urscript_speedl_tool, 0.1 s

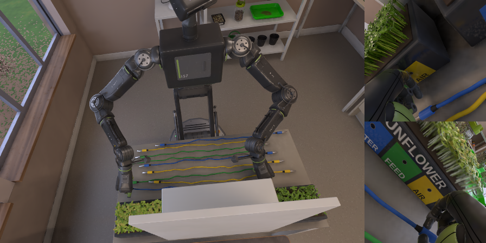R -364 1005 276, -24 97 -1, 7 1 -100, 2, tips 19 34 107, 18 57 108, 6 46 62, -10 43 56, -22 42 51. L 286 1023 314, 17 98 9, -28 -4 96, 34, tips 16 -11 117, 16 -77 109, 6 -44 74, -10 -40 66, -22 -39 59. Base. Camera 1035, -8 83 55, 100 10 0

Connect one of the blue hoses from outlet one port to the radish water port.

speedl(in_tool([0.000, 0.000, 0.000, 0.00, 0.00, 0.00]), a=5) # right
rq_move(255) # right
set_thumb([0.000, 0.000, 0.000]) # right
set_index([0.000, 0.000, 0.000]) # right
set_middle([0.000, 0.000, 0.000]) # right
set_ring([0.000, 0.000, 0.000]) # right
set_little([0.000, 0.000, 0.000]) # right
speedl(in_tool([0.009, -0.001, 0.030, 0.00, 0.00, 0.00]), a=5) # left
rq_move(197) # left
set_thumb([0.001, -0.041, -0.014]) # left
set_index([0.005, 0.037, -0.002]) # left
set_middle([0.000, 0.000, 0.000]) # left
set_ring([0.000, 0.000, 0.000]) # left
set_little([0.000, 0.000, 0.000]) # left
set_base([0.000, 0.000, 0.00])
